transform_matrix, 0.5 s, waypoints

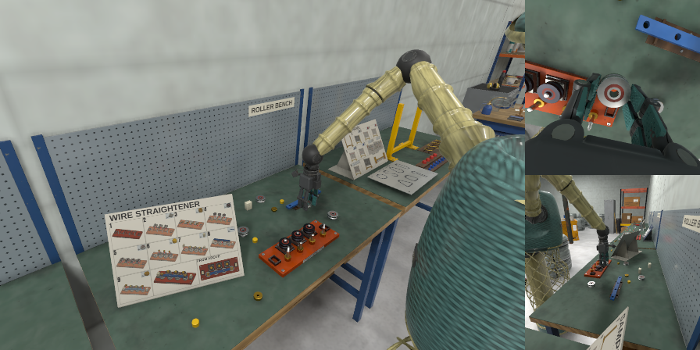R 595 -429 120, 0 -1 -100, -35 -94 0, 49. Base. Camera 290 603 808, 41 -79 -46, -88 -47 2
matrix: 0.937 -0.349 0.004 0.595 -0.349 -0.937 -0.005 -0.429 0.005 0.004 -1.000 0.120; gripper: 0.049
base: 0.000 0.000 0.000

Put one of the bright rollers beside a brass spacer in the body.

matrix: 0.938 -0.348 -0.004 0.491 -0.348 -0.938 -0.006 -0.367 -0.002 0.007 -1.000 0.122; gripper: 0.041
